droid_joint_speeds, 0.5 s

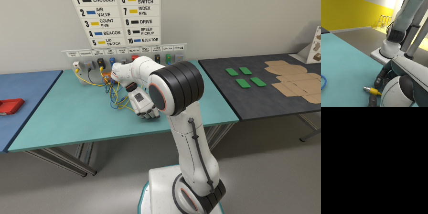R joints -29 24 94 -58 129 151, 466 117 850, 12 -35 -93, -94 -34 0, 12, tips 24 43 155, 25 91 156, 9 61 105, -14 57 93, -30 55 84. Torso joints 343. Base. Head -8 49. Camera 19 147 1407, 65 -9 -75, -14 -99 0

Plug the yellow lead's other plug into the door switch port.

[0.00, 0.01, 0.00, 0.01, -0.01, 0.01, 0.91, 0.000, 0.000, 0.000, 0.000, 0.000, 0.000, 0.000, 0.000, 0.000, 0.000, 0.000, 0.000, 0.000, 0.000, 0.000, 0.000, 0.000, 0.000, 0.000, 0.00, 0.00]
